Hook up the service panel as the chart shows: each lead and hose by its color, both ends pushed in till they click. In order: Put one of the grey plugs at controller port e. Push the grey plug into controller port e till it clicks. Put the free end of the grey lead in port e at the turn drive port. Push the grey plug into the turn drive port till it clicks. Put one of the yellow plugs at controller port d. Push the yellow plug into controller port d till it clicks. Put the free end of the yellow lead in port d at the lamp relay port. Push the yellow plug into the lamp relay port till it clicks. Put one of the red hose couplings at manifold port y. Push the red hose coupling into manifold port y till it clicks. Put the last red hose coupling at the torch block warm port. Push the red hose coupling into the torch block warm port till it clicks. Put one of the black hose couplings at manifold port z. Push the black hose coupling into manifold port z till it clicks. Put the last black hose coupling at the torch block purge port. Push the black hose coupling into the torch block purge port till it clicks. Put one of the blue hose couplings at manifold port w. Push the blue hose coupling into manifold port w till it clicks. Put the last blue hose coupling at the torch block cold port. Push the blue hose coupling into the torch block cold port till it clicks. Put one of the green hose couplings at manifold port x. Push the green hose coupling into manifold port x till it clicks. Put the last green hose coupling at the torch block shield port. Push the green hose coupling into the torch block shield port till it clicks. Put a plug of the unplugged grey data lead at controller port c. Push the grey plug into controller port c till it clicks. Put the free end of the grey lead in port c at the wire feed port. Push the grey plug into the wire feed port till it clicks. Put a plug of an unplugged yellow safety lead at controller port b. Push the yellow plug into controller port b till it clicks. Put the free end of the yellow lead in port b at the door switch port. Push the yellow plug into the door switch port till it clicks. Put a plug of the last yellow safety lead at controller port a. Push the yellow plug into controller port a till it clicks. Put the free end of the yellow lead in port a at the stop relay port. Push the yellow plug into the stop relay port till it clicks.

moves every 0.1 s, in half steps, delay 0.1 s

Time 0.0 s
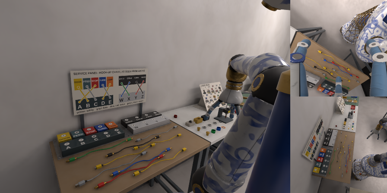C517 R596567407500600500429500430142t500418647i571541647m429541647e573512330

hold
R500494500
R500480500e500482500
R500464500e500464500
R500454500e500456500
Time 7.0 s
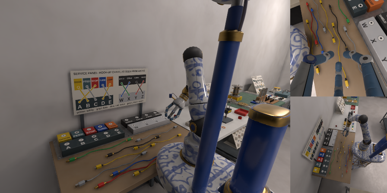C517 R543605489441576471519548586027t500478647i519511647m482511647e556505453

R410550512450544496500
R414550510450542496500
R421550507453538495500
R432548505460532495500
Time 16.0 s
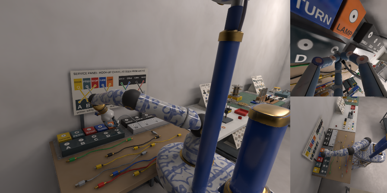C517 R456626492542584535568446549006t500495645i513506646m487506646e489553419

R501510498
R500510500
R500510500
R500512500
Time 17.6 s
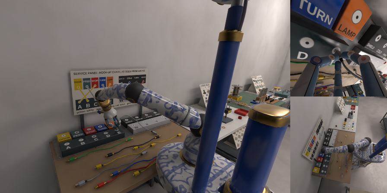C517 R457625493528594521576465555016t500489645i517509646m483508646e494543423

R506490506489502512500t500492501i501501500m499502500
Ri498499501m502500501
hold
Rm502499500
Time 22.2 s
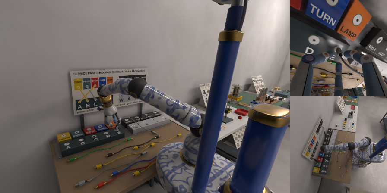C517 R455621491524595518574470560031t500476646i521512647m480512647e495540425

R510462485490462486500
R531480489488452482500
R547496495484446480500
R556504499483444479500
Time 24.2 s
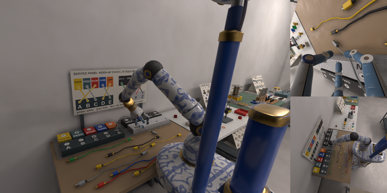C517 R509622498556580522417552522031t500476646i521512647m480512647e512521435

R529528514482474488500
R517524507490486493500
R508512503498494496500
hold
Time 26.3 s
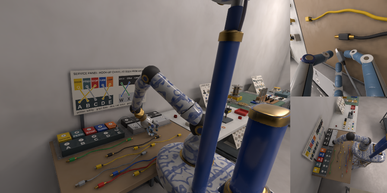C517 R525640505556579526418556505031t500476646i521512647m480512647e510527442

hold
hold
hold
R499498497
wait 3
R500502500t500505500i495497500m505497500
R498504499
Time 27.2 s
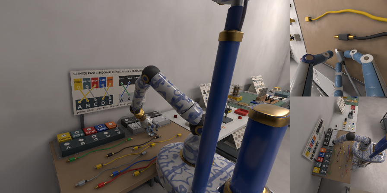C517 R524640504556579526418556505031t500476646i521512647m480512647e510527442

R498504499t500505500i495497500m505497500
Rt500505500i495497500m505497500
Rt500505500i495497500m505497500
R500500500t500505500i499500499m501499499
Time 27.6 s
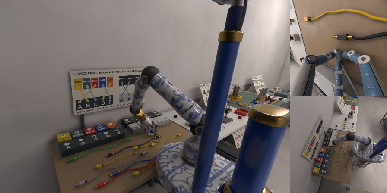C517 R524641504556579526418556505019t500483647i516509647m485509647e509528442

Rt500505500
Rt500501499i495498498m505498498
Rt500503498i490495496m510495496
Rt500506496i486492494m514493494
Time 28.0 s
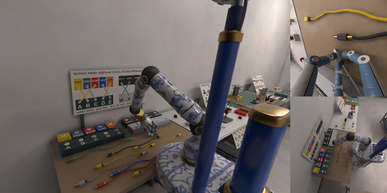C517 R524641504556579526418556505014t500487646i515508647m486507647e509528442

hold
Ri487495494
Rm512496495
hold
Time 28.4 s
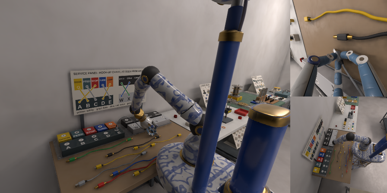C517 R524641504556579526418556505011t500488645i514506647m488506647e509528442

R500494500t500508496i484493491m515495492
R498486499499498502500i483493491m516494491
R491472499496496507500t500508496
R481456499493496510500i482493491m516495492
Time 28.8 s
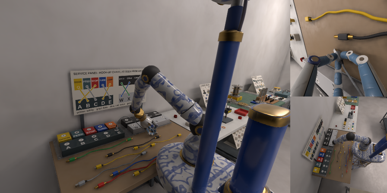C517 R524639504554580526417555504011t500488645i514506647m488505646e512524442

R460450502489492517500
R431450507483488525500
R407454510480484530500
R390460510478480536500
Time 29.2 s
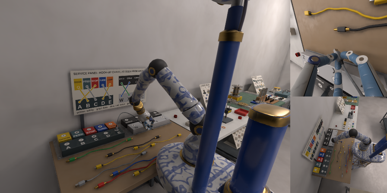C517 R512629505540589521410542493010t500489645i514506647m488505646e521517443

R380464507479478539500
R379468505481478540500
R376474502482478541500t500506497i482494490m517496491
R377480497484478542500
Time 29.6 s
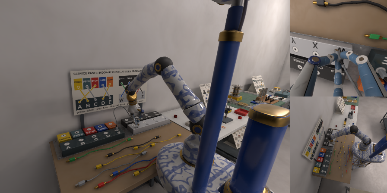C517 R485621506511599512405514474010t500490645i514506647m488505647e526517450

R375482496486478543500
R375482496487478544500
R374484498489478545500i482495490
R377484497491478547500
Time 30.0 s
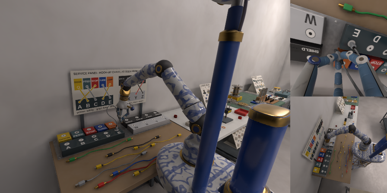C517 R458617505480598501411482458010t500490645i514506647m488506646e526523458

R387492497493480543500
R400502496493484539500e487550534
R426520496496490528500t500505498
R452536497498494521500i481495490m517496491
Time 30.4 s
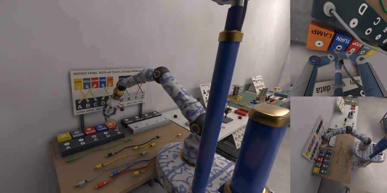C517 R434616504455589491426457448010t500490644i514506647m488506647e523534465

R472538498500496514500
R487532498
R494520498t500504498
R497508498499500502500
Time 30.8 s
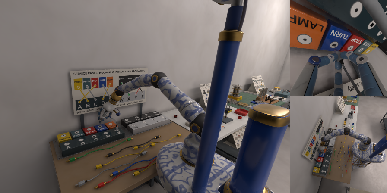C517 R428623504448585490431452446010t500490645i514506647m488506647e522539468

Rm517497491
hold
hold
R501504503497498498500
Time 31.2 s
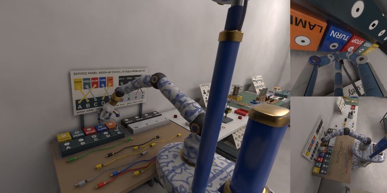C517 R428623503448585489431451447010t500490645i514506647m488506646e522539468

R501512506489496491500
R500516507489496491500
R501514503t500503498
R502510501m518497491
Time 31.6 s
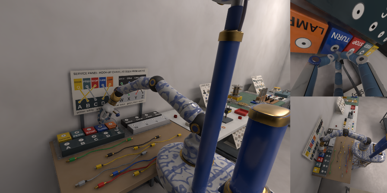C517 R428626504452586483430451448010t500490645i514506647m488506646e520545469

R502510501500500500500i480496490
R500510500
R500512500
Rt500502499
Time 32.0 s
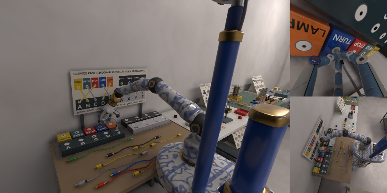C517 R428628504452586483430451448010t500490644i513507647m488507646e519546470

R500508500
hold
Ri480495489
Rt500502500i482493490m517495492
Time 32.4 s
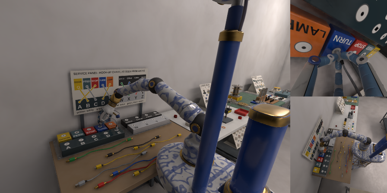C517 R428628504452586483430451448010t500490644i513507647m488507647e519547470

Rt500501500i490498496m509498497
R500502500t500500499i500500501m500501500
R499496502497498498500t500499500i501501500m499501500
R497490501489494495500t500498500i501501500
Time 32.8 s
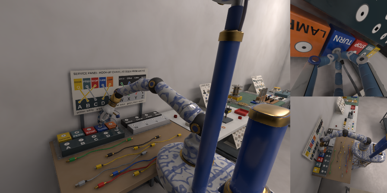C517 R428628504453586482430451448013t500489644i515508648m486508647e519547470

R496484502486490493500t500497500i501501499m499501499
R493480503484488492500t500497500i502502499m498502499
R496486502487492494500
Rt500499500m495502501
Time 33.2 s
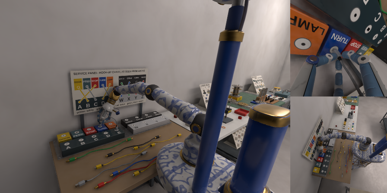C517 R428625504458586471431449448014t500486644i516509647m490507645e515557470

Rm492503502
R498494503497498498500m490504502
Rm488504503
Rt500496502i499500500m490503503
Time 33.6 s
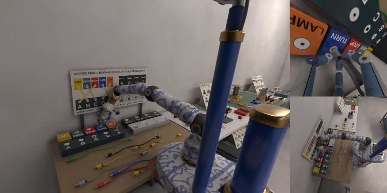C517 R428625504457585470432448448014t500485644i517510647m491507645e515559470

R498492503i495498500m495501502
Rm496501502
Ri495497500
Ri495497500
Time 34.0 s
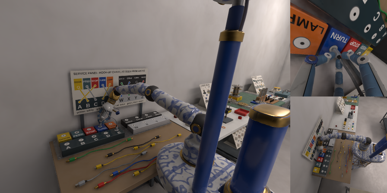C517 R428625504457585470432448448012t500482646i513508647m494505645e515559470

Ri495497500
Ri495497499
Rt500501500i497498498m498500501
Rt500507497i490494494m506496497
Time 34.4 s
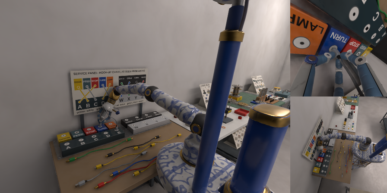C517 R428625504458585470432448449010t500482646i511507648m493505645e515560470

Rt500513495i483490490m512492492
Rt500515493i480488487m515490489
R501504503m515490488
R502512504t500514493i479488486m516490488
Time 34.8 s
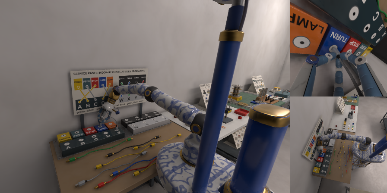C517 R427625504457585470432448449007t500485646i511506647m495504646e514560470

R502522504
R503530502
R505532503
hold
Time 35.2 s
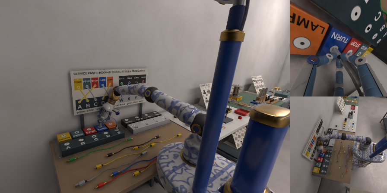C517 R427627504457585470432448448007t500487645i510508647m494506646e514562471

R507522504
R507524504
R506524506
hold
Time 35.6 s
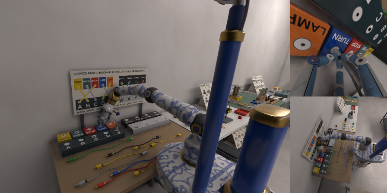C517 R428627505457585470432448448007t500489644i510509647m494507646e514562471

hold
R504514505t500509495i481485486
R504506505t500504498i488489491m509491492
Rt500495501i500496497m496498498
R506504506t500490502i508501499m488503500
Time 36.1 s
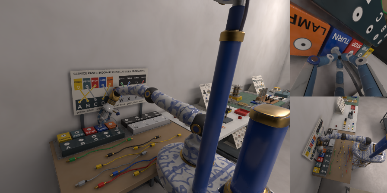C517 R428627505457585470432448448007t500488644i510510647m494508646e514561471

R506502506t500490503i509501500m486504501
R506498506i510501501m485504502
R506490506t500498501i505501501m485503502
R510482507i501500501m486502502
